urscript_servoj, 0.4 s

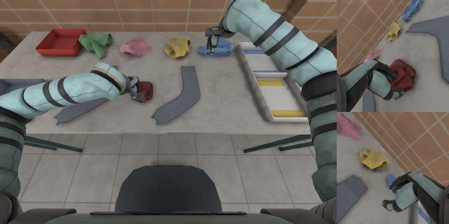R joints 82 52 -48 86 82 -94 75, 672 -187 121, 0 0 -100, 100 0 0, 31, tips 13 18 104, 18 61 105, 3 61 105. L joints 66 57 -50 132 79 -112 111, 482 132 55, 0 0 -100, -100 9 0, 34, tips 13 -16 104, 18 -63 106, 4 -63 105. Torso joints 155. Base. Head 0 49. Camera 194 0 446, 46 0 -89, 0 -100 0
servoj([1.4246, 0.9046, -0.8348, 1.5017, 1.4254, -1.6437, 1.3134]) # right
rq_move(158) # right
set_thumb([0.013, 0.018, 0.104]) # right
set_index([0.018, 0.061, 0.105]) # right
set_middle([0.003, 0.061, 0.105]) # right
servoj([1.1550, 0.9956, -0.8793, 2.2967, 1.3744, -1.9583, 1.9312]) # left
rq_move(147) # left
set_thumb([0.013, -0.016, 0.104]) # left
set_index([0.018, -0.063, 0.106]) # left
set_middle([0.004, -0.063, 0.105]) # left
set_torso([0.155])
set_base([0.000, 0.000, 0.0000])
set_head([0.0003, 0.8493])

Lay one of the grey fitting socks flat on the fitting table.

servoj([1.1594, 1.0160, -0.8862, 2.3579, 1.4018, -1.9890, 1.9825]) # left
rq_move(144) # left
set_thumb([0.013, -0.015, 0.104]) # left
set_index([0.018, -0.063, 0.105]) # left
